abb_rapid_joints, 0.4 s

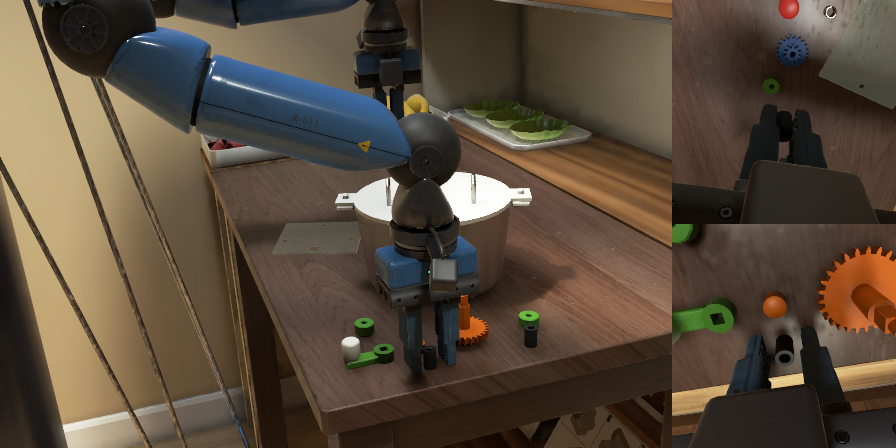R joints 13 -3 73 0 -70 -104, 375 -288 17, 0 0 -100, 100 1 0, 28. L joints -10 8 84 0 -93 -88, 482 145 150, -1 -1 -100, -99 14 0, 13. Torso joints 845. Base. Camera 129 -961 447, 21 91 -36, 96 -25 -8
T_ROB_R: MoveAbsJ [13.5,-3.0,72.8,-0.3,-69.8,-104.1], vmax, fine, tool0;
T_ROB_R: g_MoveTo 27.9;
T_ROB_L: MoveAbsJ [-9.7,8.4,84.1,0.4,-92.8,-88.4], vmax, fine, tool0;
T_ROB_L: g_MoveTo 12.9;
Set_torso [845.0];
Set_base [0.0,0.0,0.0];

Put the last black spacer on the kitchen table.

T_ROB_R: MoveAbsJ [13.5,-2.9,72.7,-0.3,-69.7,-104.1], vmax, fine, tool0;
T_ROB_L: MoveAbsJ [-2.4,11.9,61.8,-0.2,-73.7,-88.3], vmax, fine, tool0;
T_ROB_L: g_MoveTo 0.0;
Set_base [0.1,0.1,0.0];
